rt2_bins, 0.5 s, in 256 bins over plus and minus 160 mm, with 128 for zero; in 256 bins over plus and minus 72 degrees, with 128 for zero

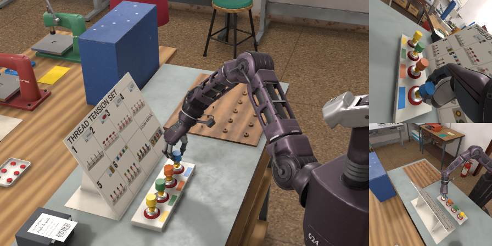R 151 -601 83, 0 0 -100, 100 -4 0, 22, tips 11 21 104, 20 55 105, 5 55 104, -8 34 52, -18 33 47. Base. Camera 860 538 1127, -45 -69 -57, -83 56 -2

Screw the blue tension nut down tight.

0 128 128 127 128 128 24 234 128 122 131 128 131 129 129 131 129 128 128 125 128 128 125 128 128 128
